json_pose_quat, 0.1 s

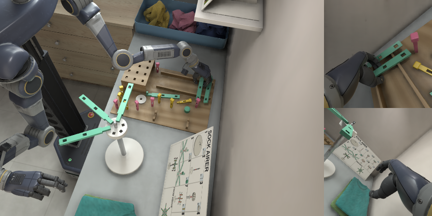R 255 -476 1047, 59 -2 -81, 79 21 57, 70, tips 15 4 125, 24 89 126, 6 89 125, -10 40 66, -21 39 60. L 656 259 825, 1 0 -100, -100 0 -1, 29, tips 15 -25 125, 23 -69 125, 7 -69 126, -10 -40 66, -21 -39 60. Base. Camera 623 -575 1893, -10 50 -86, 97 25 3
{"right": {"position": [0.255, -0.476, 1.047], "rotation": [0.246, 0.601, 0.738, 0.185], "gripper": 0.070, "thumb": [0.015, 0.004, 0.125], "index": [0.024, 0.089, 0.126], "middle": [0.006, 0.089, 0.125], "ring": [-0.010, 0.040, 0.066], "little": [-0.021, 0.039, 0.060]}, "left": {"position": [0.656, 0.259, 0.825], "rotation": [0.007, -0.708, 0.706, -0.004], "gripper": 0.029, "thumb": [0.015, -0.025, 0.125], "index": [0.023, -0.069, 0.125], "middle": [0.007, -0.069, 0.126], "ring": [-0.010, -0.040, 0.066], "little": [-0.021, -0.039, 0.060]}, "base": [0.000, 0.000, 0.000]}

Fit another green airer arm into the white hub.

{"right": {"gripper": 0.071, "ring": [-0.010, 0.041, 0.066]}, "left": {"position": [0.654, 0.258, 0.821], "rotation": [0.001, -0.707, 0.707, 0.000], "gripper": 0.030, "middle": [0.007, -0.070, 0.126], "ring": [-0.010, -0.040, 0.067]}}
